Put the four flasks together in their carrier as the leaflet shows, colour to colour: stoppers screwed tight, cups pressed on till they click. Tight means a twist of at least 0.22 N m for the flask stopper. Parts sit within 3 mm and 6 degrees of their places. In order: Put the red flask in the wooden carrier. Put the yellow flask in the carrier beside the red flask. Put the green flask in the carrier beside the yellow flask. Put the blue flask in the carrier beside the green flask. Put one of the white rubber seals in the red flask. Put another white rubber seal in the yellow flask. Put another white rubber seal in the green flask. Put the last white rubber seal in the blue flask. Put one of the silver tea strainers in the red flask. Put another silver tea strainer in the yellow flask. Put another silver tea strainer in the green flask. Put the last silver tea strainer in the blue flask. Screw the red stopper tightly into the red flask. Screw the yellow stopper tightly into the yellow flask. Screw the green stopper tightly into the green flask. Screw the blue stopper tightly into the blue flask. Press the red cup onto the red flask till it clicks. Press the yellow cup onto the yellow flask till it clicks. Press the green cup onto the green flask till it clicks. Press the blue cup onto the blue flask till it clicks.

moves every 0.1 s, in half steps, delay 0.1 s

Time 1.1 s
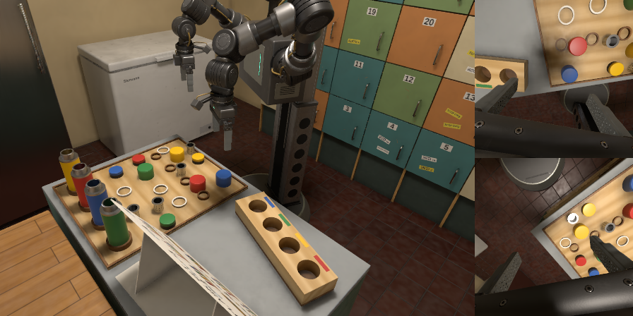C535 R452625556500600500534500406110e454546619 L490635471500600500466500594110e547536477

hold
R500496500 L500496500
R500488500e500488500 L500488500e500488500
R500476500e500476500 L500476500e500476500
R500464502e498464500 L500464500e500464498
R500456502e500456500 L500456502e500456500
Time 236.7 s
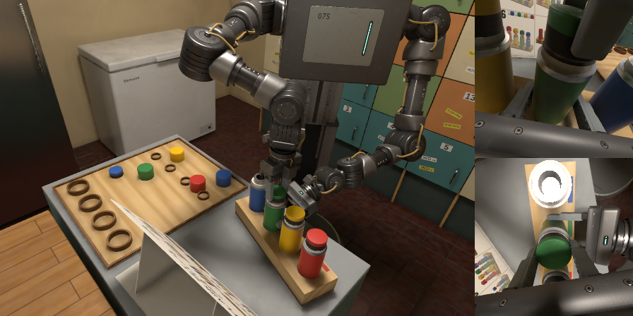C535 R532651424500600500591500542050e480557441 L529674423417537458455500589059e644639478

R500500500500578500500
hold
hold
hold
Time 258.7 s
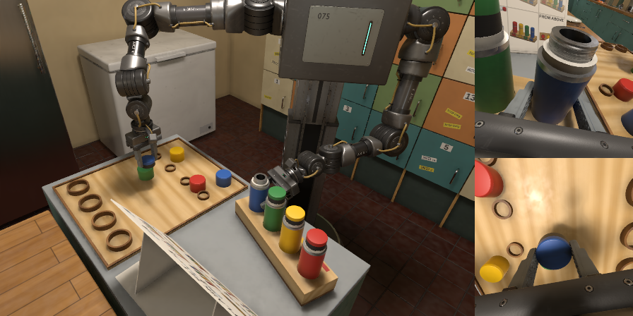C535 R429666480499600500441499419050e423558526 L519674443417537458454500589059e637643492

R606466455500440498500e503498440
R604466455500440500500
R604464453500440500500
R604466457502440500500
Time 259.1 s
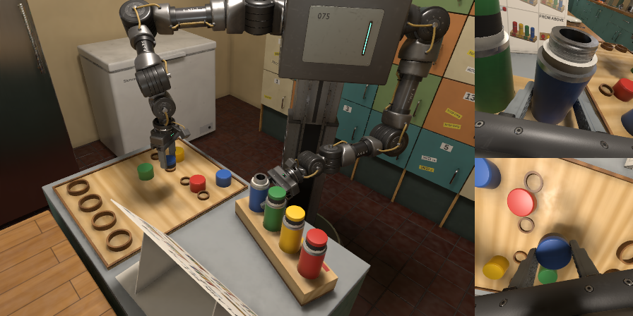C535 R447660472500600499472499404050e423557517 L519674443417537458454500589059e637643492

R604464455502440500500
R604464455500438500500
R604464453500440500500
R604464455500442500500
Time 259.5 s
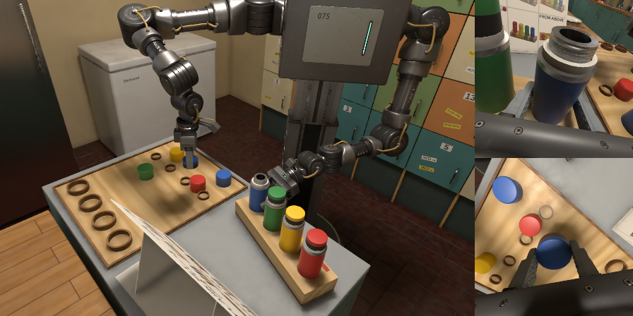C535 R470653462500600500518500402050e429557494 L519674443417537458454500589059e637643492

R604466455500444498500e557480385
R606470457502446498500e567466381
R608474459502448500500e579464379
R610480461500450500500
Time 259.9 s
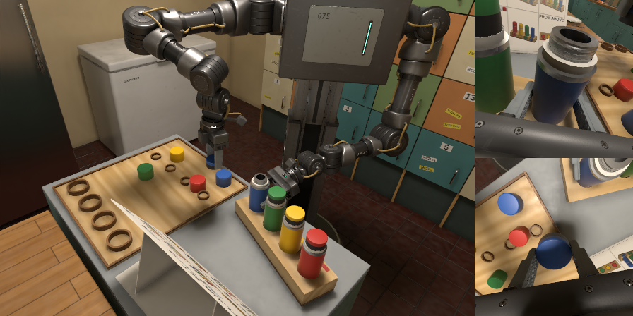C535 R487647455500600500549500413050e437554477 L519674443417537458454500589059e637643492

R611486465500452500500e596480396
R609492467500456498500e600476406
R595500470500466500500e595482420
R579508477500474500500 Le502498494
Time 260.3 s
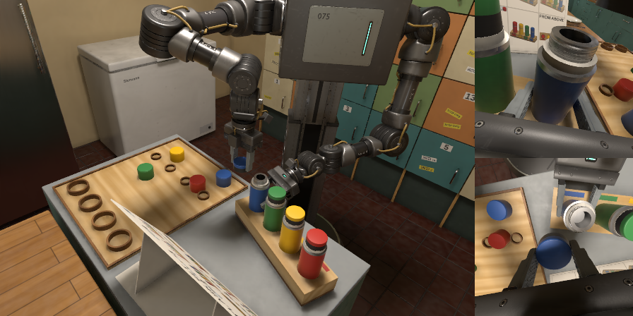C535 R511644447500600500577500436050e460548452 L519674443417537458454500589059e637643492

R553514486500484500500
R532518493500490498500
R514510497
hold
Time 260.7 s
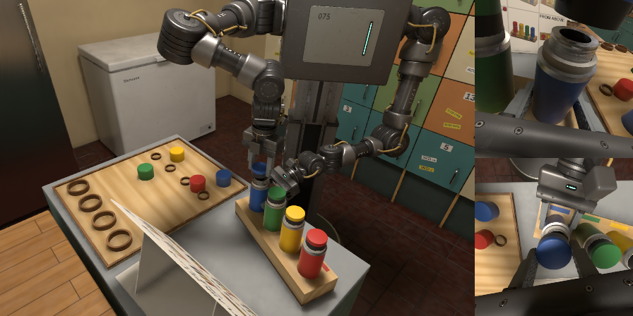C535 R521647444500600500583500444050e467551447 L519674443417537458454500589059e637643492

R500500500
hold
hold
R500502500
R500504498
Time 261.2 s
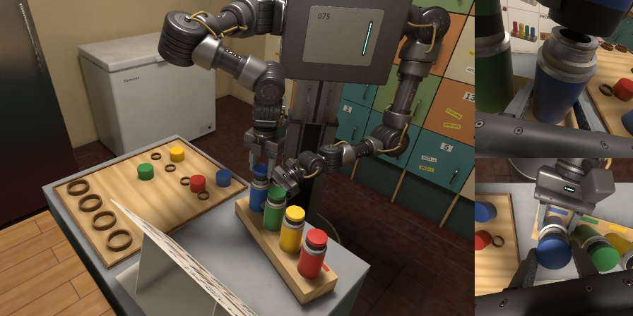C535 R521647444500600500583500444050e467551447 L519674443417537458454500589059e637643492

R502510498
R502514500
R500516502
R500516500
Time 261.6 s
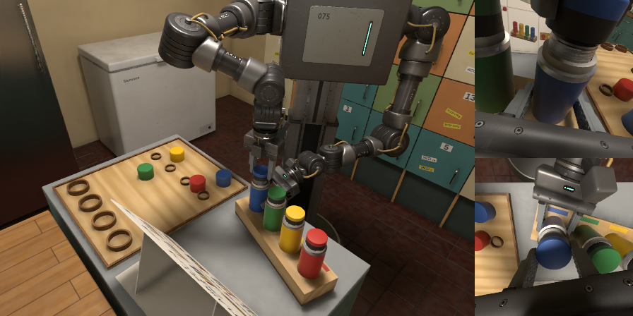C535 R521649444500600500583500444050e467553447 L519674443417537458454500589059e637643492

hold
R500504500500508500500
R500502500498546500500
R500502500500590500500
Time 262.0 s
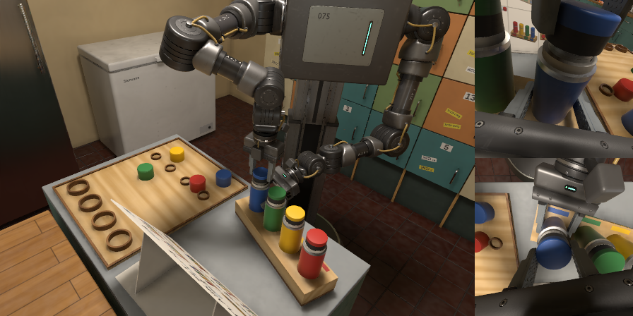C535 R521650444500600500581500441050e467554447 L519674443417537458454500589059e637643492

R500502498500618500500e502504500
R500502498500624500500
R500502500498624500500
R500502500498624500500
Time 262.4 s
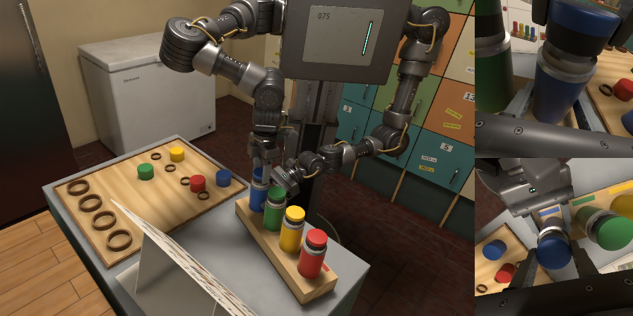C535 R521650444500600500519500402050e467555447 L519674443417537458454500589059e637643492

R500502500500624500500
R500502498500626500500e496508502
R500502500500624500500
R500502500500624500500e502492498
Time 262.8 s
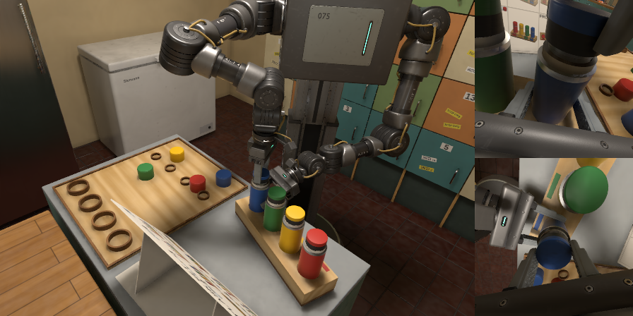C535 R521651444500600500440500420050e466557448 L519674443417537458454500589059e637643492

R500502500500624500500e510482494
R500502500500624500500
R500502500500622500500
R500502498500624500500
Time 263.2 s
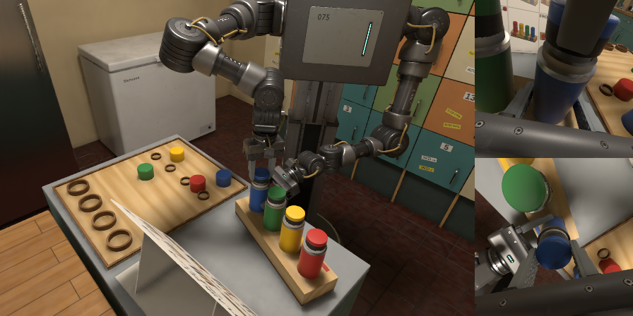C535 R521651444500600500401500490050e467555447 L519674443417538458454500589059e637644492

R500502498500622500500e502504500
R500502500500624500500
R500502500500624500500
R500502498500624500500
